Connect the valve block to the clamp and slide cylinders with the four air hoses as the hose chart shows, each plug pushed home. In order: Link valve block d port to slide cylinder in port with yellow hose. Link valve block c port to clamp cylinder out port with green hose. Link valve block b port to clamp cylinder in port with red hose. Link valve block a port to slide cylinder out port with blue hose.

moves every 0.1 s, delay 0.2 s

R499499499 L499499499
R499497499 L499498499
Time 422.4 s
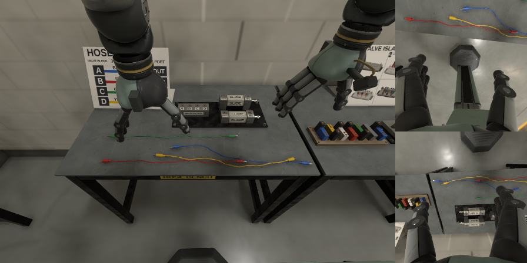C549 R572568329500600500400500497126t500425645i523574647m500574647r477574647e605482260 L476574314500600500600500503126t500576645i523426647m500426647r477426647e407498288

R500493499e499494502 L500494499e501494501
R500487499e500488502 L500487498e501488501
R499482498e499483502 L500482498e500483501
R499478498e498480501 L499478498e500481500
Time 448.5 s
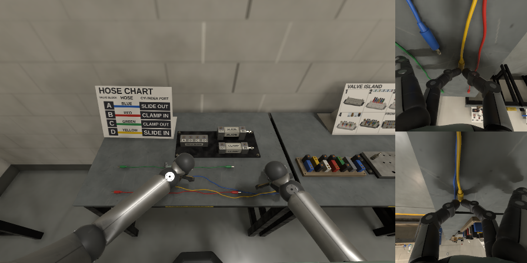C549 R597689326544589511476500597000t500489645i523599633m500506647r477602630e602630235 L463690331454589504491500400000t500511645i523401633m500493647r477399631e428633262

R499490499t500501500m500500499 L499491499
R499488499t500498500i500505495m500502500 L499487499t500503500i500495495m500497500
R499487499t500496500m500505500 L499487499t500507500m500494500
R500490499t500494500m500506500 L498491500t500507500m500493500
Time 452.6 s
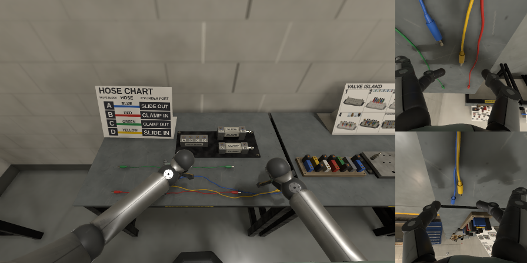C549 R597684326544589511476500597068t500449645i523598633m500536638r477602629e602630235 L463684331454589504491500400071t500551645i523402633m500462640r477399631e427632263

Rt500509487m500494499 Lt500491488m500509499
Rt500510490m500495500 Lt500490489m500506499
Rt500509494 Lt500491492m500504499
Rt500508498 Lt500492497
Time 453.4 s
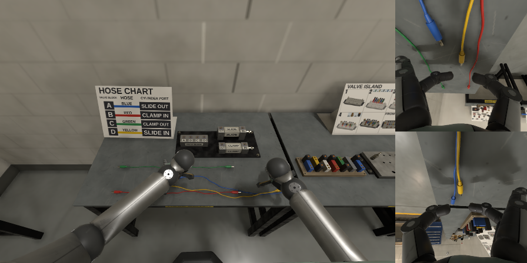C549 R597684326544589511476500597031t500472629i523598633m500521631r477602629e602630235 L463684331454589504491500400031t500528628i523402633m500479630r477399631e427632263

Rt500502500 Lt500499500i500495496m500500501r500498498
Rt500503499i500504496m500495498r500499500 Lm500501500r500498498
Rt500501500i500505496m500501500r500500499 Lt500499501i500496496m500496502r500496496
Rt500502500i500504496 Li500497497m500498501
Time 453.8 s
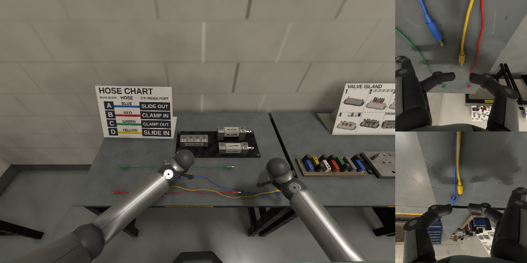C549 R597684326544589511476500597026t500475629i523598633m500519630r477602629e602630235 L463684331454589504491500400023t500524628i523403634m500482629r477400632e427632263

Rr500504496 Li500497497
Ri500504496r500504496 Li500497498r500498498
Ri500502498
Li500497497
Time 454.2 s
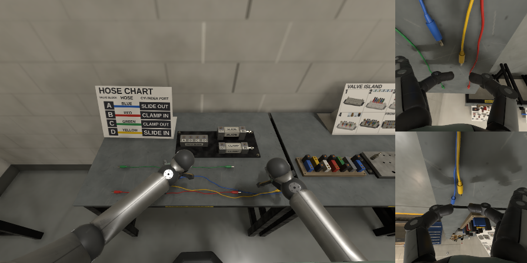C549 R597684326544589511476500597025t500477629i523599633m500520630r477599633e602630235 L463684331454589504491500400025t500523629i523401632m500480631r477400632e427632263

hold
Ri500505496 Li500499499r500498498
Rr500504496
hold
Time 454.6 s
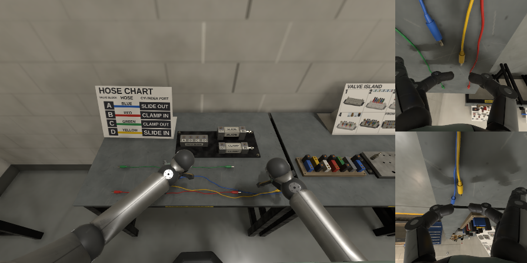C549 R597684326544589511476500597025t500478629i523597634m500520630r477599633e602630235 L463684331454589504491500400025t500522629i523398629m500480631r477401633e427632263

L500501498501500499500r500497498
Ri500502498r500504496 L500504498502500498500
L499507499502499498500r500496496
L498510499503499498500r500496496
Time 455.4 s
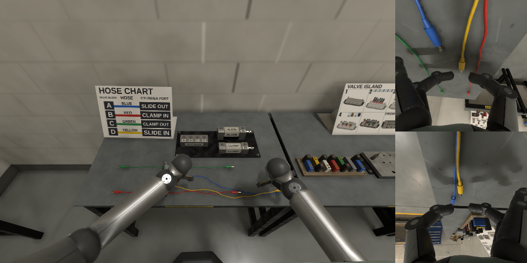C549 R597684326544589511476500597025t500478629i523601631m500520630r477598633e602630235 L463689331458590509492506401025t500522629i523398629m500480631r477398629e425633260

Rr500504496 L498509500503499497500
L499507499503499497500
L499504499
hold
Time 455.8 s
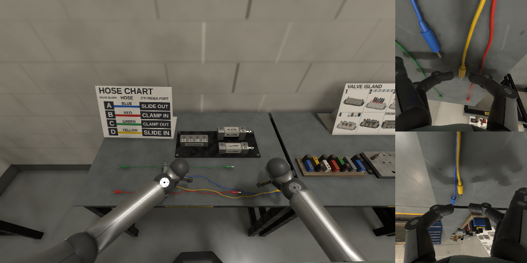C549 R597684326544589511476500597025t500478629i523601631m500520630r477598633e602630235 L462694331462592512494510401025t500522629i523398629m500480631r477398629e424634258

Rr500504496
L500500499
hold
L500500499
Rr500504496 L500501499
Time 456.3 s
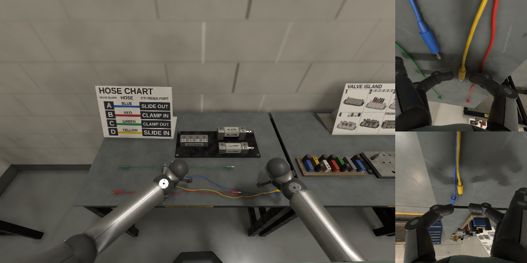C549 R597684326544589511476500597025t500478629i523601631m500520630r477598634e602630235 L462695331463592513494511401025t500522629i523398629m500480631r477398629e424634257

L500502499
L499503499
L499503499
Rr500504497 L499502499t500499500
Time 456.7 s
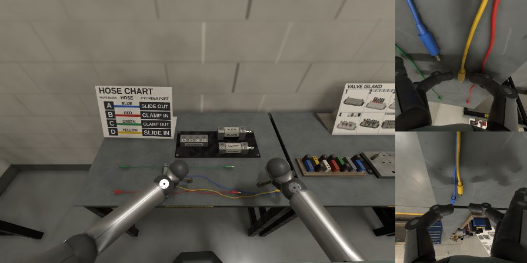C549 R597684326544589511476500597025t500478629i523601631m500520630r477597634e602630235 L463696331463592513494511401025t500522629i523398629m500480631r477398629e424634257

L499499499
hold
Rr500504496 Lt500500501
hold
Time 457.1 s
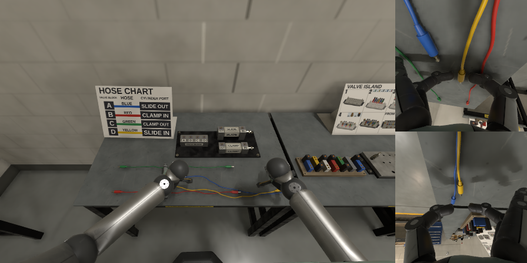C549 R597684327544589511476500597025t500478629i523601631m500520630r477598633e602630235 L463696331463592513494511401024t500522628i523398629m500480631r477398629e424634257

Rr500504497
hold
hold
Rr500501499 L500501499499501500500
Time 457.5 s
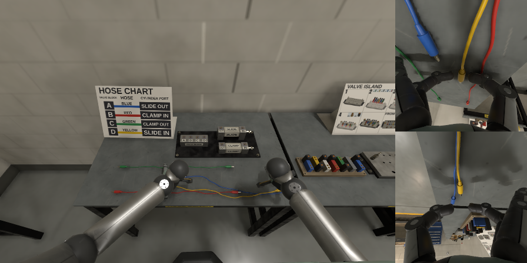C549 R597684327544589511476500597025t500478629i523601631m500520630r477601631e602630235 L463696331463592513494511401024t500522629i523398629m500480631r477398629e424634257

hold
hold
hold
hold
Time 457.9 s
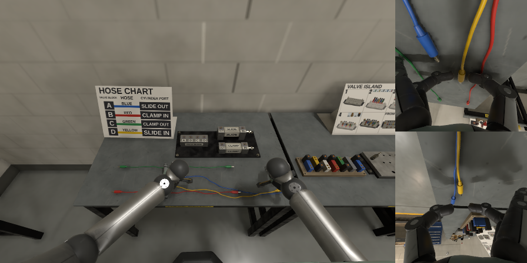C549 R597684327544589511476500597025t500478629i523601631m500520630r477603629e602630235 L463696331463592512493510401024t500522629i523398629m500480631r477398629e424634257

Lt500497500m500503500
Lt500495500m500505500
Lm500505500
Lt500496500m500505500
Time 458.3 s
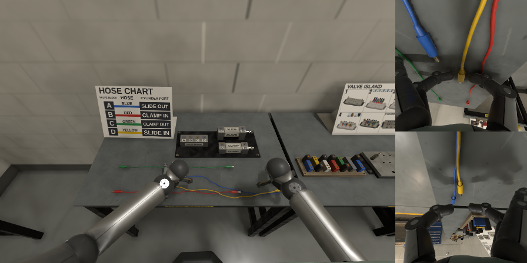C549 R597684327544589511476500597025t500478629i523601631m500520630r477602629e602630235 L463696331463592512493510401022t500521629i523398629m500481631r477398629e424634257

L499500499t500497500m500505500
Lt500497500m500505500
Lt500497500m500505500
Lt500496500m500505500
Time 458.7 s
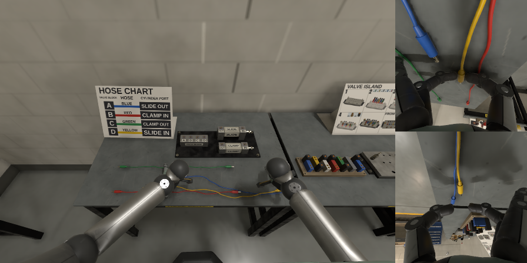C549 R597684327544589511476500597025t500478629i523601631m500520630r477602629e602630235 L463696331463592512493510401012t500517629i523398629m500487631r477398629e424634257

Lt500501500m500501500
L499501499t500498498i500502502m500505497r500502502
Lt500497498i500506505m500507496r500505504
Lr500506505
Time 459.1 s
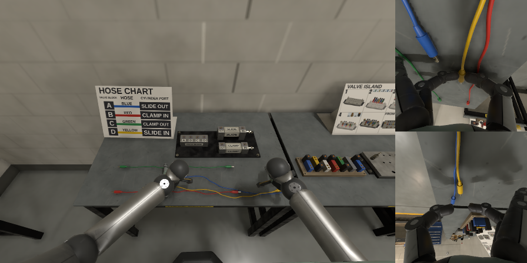C549 R597684327544589511476500597025t500478629i523601631m500520630r477602629e602630235 L463696331463592512493510401008t500515629i523398629m500489632r477398629e424634257

Li500506505r500506505
Li500506505r500506505
Li500506505r500507505
Li500506505r500507505
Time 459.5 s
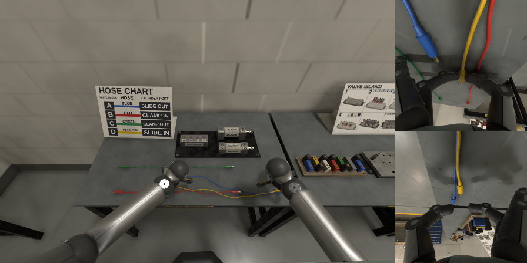C549 R597684327544589511476500597025t500478629i523601631m500520630r477602629e602630235 L463696331463592512493510401007t500515629i523401632m500490630r477404634e424634257

Li500506505r500507504
Li500507505r500507504
hold
Lr500505503
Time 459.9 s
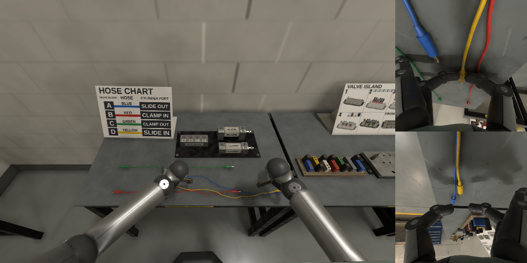C549 R597684327544589511476500597025t500478629i523601631m500520630r477602629e602630235 L463696331463592513493511401007t500515629i523403634m500490631r477412640e424634257

hold
hold
hold
L499499498
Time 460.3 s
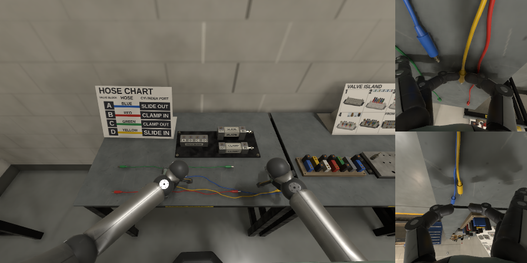C549 R597684327544589511476500597025t500478629i523601631m500520630r477602629e602630235 L463696331463592513493511401007t500515629i523403634m500490631r477417643e424634257

L499497498
L499496499i500507505
L499495499
L499495499i500507504
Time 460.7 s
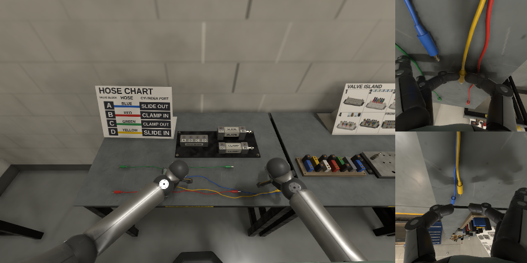C549 R597684326544589511476500597025t500478629i523601631m500520630r477602629e602630235 L463695331463592513493511401007t500515629i523406636m500490631r477418643e424634257

L499495499
Li500504502
Li500505503
hold
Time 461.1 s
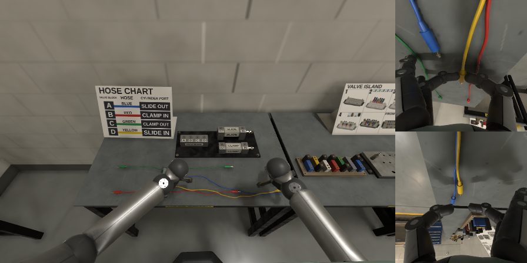C549 R597684326544589511476500597025t500478629i523601631m500520630r477602629e602630235 L463693331463592512493510401007t500515629i523413640m500490631r477418643e424634257

hold
hold
hold
hold
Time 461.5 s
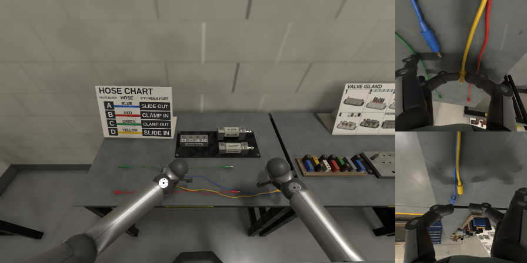C549 R597684326544589511476500597025t500478629i523601631m500520630r477602629e602630235 L463693331463592512493510401007t500515629i523416642m500490631r477418643e424634257

hold
hold
hold
hold
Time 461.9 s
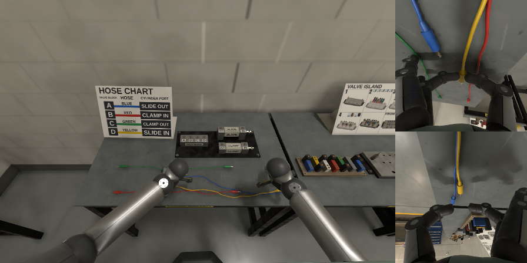C549 R597684326544589511476500597025t500478629i523601631m500520630r477602629e602630235 L463693331463592512493510401007t500515629i523416642m500490631r477418643e424634257

hold
hold
hold
hold
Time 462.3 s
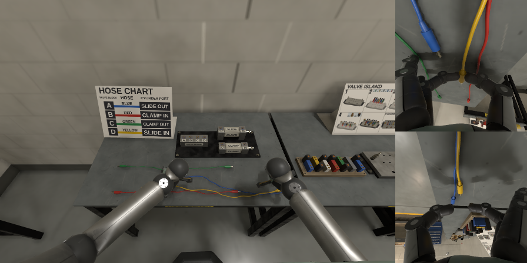C549 R597684326544589511476500597025t500478629i523601631m500520630r477602629e602630235 L463693331463592512493510401007t500515629i523416642m500490631r477418643e424634257

hold
hold
hold
hold
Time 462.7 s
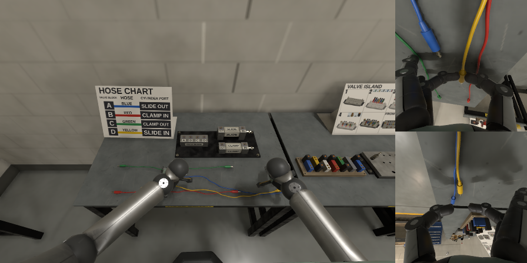C549 R597684326544589511476500597025t500478629i523601631m500520630r477602629e602630235 L463693331463592512493510401007t500515629i523416642m500490631r477418643e424634257

hold
hold
hold
hold
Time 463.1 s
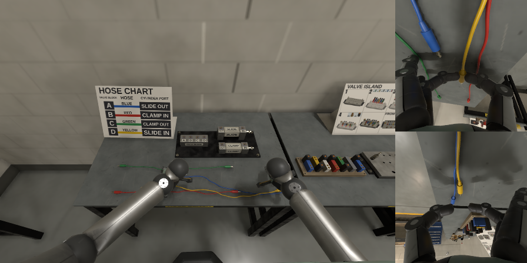C549 R597684326544589511476500597025t500478629i523601631m500520630r477602629e602630235 L463693331463592512493510401007t500515629i523416642m500490631r477418643e424634257

hold
hold
hold
hold
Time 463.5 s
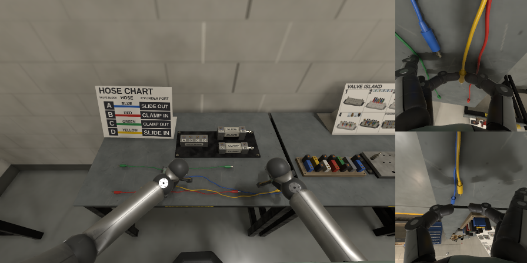C549 R597684326544589511476500597025t500478629i523601631m500520630r477602629e602630235 L463693331463592512493510401007t500515629i523416642m500490631r477418643e424634257

hold
R500502500501500501500
R500505500502500502500
R500507500502501502500
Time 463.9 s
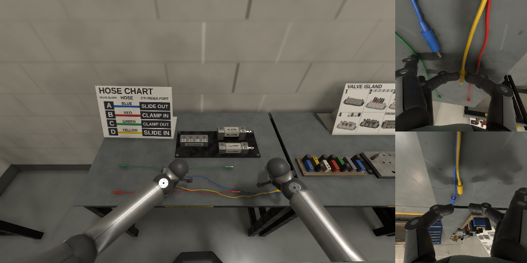C549 R597684327544589511476500597025t500478629i523601631m500520630r477602629e602630235 L463693331463592512493510401007t500515629i523416642m500490631r477418643e424634257

R500509500502501503500
R500510501502501503500
R501511501503501503500
R501510501503501503500
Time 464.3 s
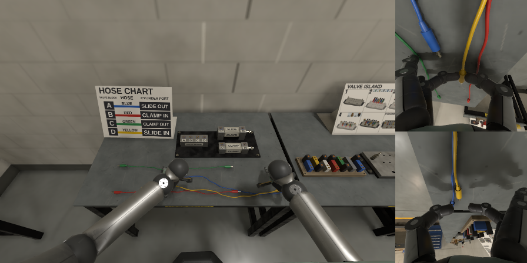C549 R598687327541590513477497597025t500478629i523601631m500520630r477602629e600631233 L463693331463592512493511401007t500515629i523416642m500490631r477418643e424634257

R500510500502501503500
R500508501502500503500
R500506501502500502500
hold
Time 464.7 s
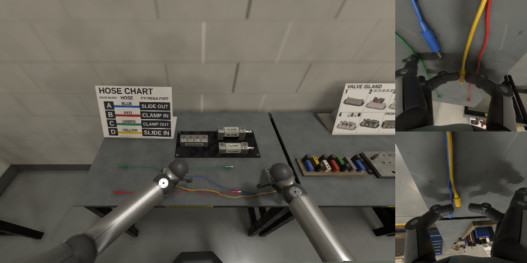C549 R598693328536592515479492597025t500478629i523601631m500520630r477602629e597632231 L463693331463592512493511401007t500515629i523416642m500490631r477418643e424634257

R500500499
hold
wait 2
R499500500
R499501502
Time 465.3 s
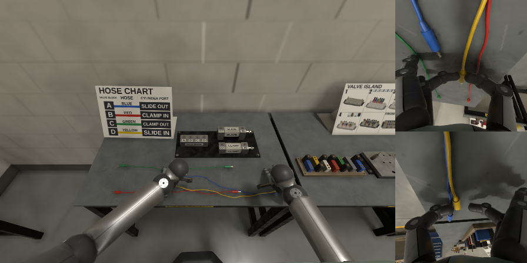C549 R598694328535592516479491597025t500478629i523601631m500520630r477602629e596633230 L463693331463592512493511401007t500515629i523416642m500490631r477418643e424634257

R499501502
R498501502
hold
R499500501
